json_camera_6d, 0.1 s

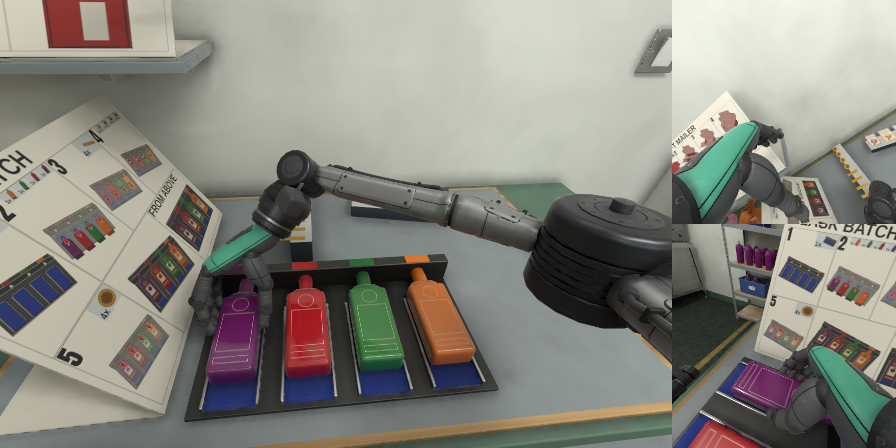R -138 134 436, 4 99 16, -99 6 -13, 52, tips 15 12 125, 21 79 125, 4 79 126, -12 79 122, -28 77 109. L -128 -284 281, -4 65 76, 9 76 -65, 96, tips 15 12 123, 21 -106 124, 4 -106 125, -13 -107 122, -28 -104 102. Base. Head -6 29. Camera 425, 1 -80 -60
{"right": {"position": [-0.138, 0.134, 0.436], "rotation": [0.136, 0.154, -0.979, -0.990, 0.061, -0.128], "gripper": 0.052, "thumb": [0.015, 0.012, 0.125], "index": [0.021, 0.079, 0.125], "middle": [0.004, 0.079, 0.126], "ring": [-0.012, 0.079, 0.122], "little": [-0.028, 0.077, 0.109]}, "left": {"position": [-0.128, -0.284, 0.281], "rotation": [0.995, -0.046, 0.087, 0.091, 0.757, -0.647], "gripper": 0.096, "thumb": [0.015, 0.012, 0.123], "index": [0.021, -0.106, 0.124], "middle": [0.004, -0.106, 0.125], "ring": [-0.013, -0.107, 0.122], "little": [-0.028, -0.104, 0.102]}, "base": [0.000, 0.000, 0.000], "head": [-0.101, 0.501]}

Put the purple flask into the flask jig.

{"right": {"position": [-0.137, 0.132, 0.438], "rotation": [0.131, 0.158, -0.979, -0.991, 0.058, -0.123], "gripper": 0.052, "thumb": [0.015, 0.011, 0.125], "index": [0.021, 0.080, 0.125], "middle": [0.004, 0.080, 0.126], "ring": [-0.012, 0.080, 0.122], "little": [-0.028, 0.078, 0.109]}, "left": {"position": [-0.128, -0.285, 0.282], "rotation": [0.995, -0.045, 0.087, 0.091, 0.757, -0.647], "gripper": 0.096, "thumb": [0.015, 0.012, 0.123], "index": [0.021, -0.106, 0.124], "middle": [0.004, -0.106, 0.125], "ring": [-0.013, -0.107, 0.122], "little": [-0.028, -0.104, 0.102]}, "base": [0.000, 0.000, 0.001], "head": [-0.101, 0.501]}
